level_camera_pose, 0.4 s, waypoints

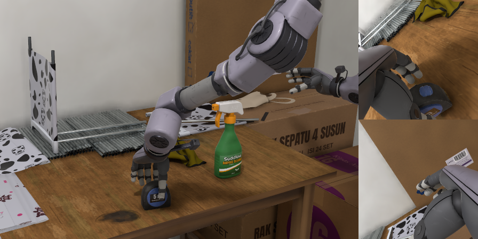R 371 449 1646, -96 26 14, 8 -25 97, 96, tips 15 -12 123, 26 105 124, 5 106 125, -16 106 122, -40 102 103. L -51 607 1194, 0 100 0, 31 0 -95, 65, tips 15 -6 124, 24 -87 125, 5 -87 125, -14 -87 122, -37 -87 110. Base. Camera 655, 0 33 94, 100 -1 0
R593612662404526514508475597096t500500500i500500500m500500500r500500500l500500500 L487652549500600500531500405065t500500500i500500500m500500500r500500500l500500500 B500500500

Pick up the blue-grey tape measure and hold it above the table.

L487652549500600500531500405042t500487500i499513500m500512500r501511500l503511500
